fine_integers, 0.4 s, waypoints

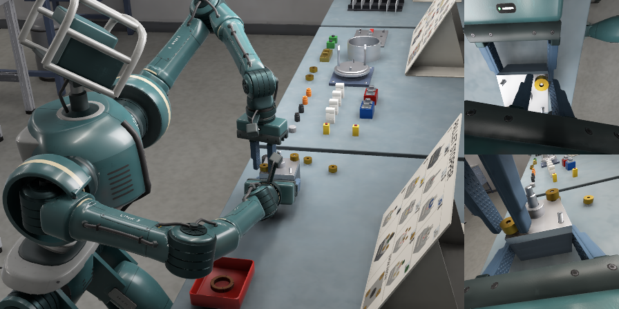R 398 218 28, -4 95 -29, 100 5 0, 84. L 367 216 73, 0 0 -100, -98 22 0, 28. Base. Camera 798 -1342 943, -28 84 -46, 96 28 -7
39769,21796,2753,-13863,-14529,-10236,8388,36660,21640,7275,-19676,24481,-42,2826,0,0,0

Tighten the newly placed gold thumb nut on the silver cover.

39747,21779,2763,-13846,-14534,-10285,7388,36657,21619,7273,-19548,24597,-13,26,0,-10,0
